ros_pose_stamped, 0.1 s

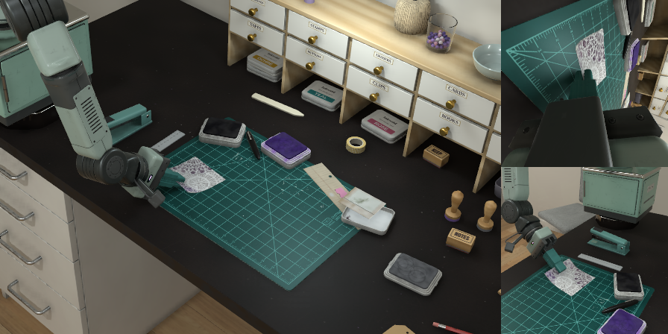R 461 34 21, 9 79 -61, 7 61 79, 2. Camera 1435 -907 1180, -49 60 -64, 75 66 4
pose: {position: {x: 0.4609, y: 0.0342, z: 0.0210}, orientation: {x: 0.051, y: 0.896, z: 0.440, w: 0.026}}
gripper: {position: 0.0018}

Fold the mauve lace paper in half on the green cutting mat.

pose: {position: {x: 0.4609, y: 0.0338, z: 0.0216}, orientation: {x: 0.050, y: 0.885, z: 0.461, w: 0.027}}
gripper: {position: 0.0159}
